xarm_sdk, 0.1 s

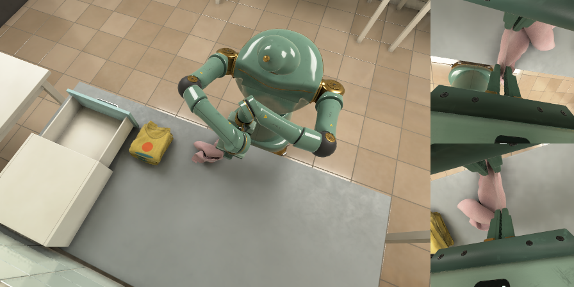R 568 -72 98, -15 -20 -97, -3 98 -19, 2. L 486 -75 100, 12 -19 -97, 2 -98 19, 9. Base. Camera 923 42 1060, -35 -17 -92, -39 92 -2
right.set_servo_cartesian([567.9, -71.9, 98.4, -168.7, -8.6, 179.8])
right.set_gripper_position(14)
left.set_servo_cartesian([486.2, -74.5, 99.9, 168.8, -6.7, 2.4])
left.set_gripper_position(70)
base.move(0.0, 0.0, 0.0)

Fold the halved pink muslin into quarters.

right.set_servo_cartesian([567.2, -50.2, 83.1, -166.0, -8.6, 179.3])
right.set_gripper_position(0)
left.set_servo_cartesian([485.4, -52.1, 84.1, 166.3, -6.8, 2.7])
left.set_gripper_position(37)
base.move(0.0, 0.1, 0.0)
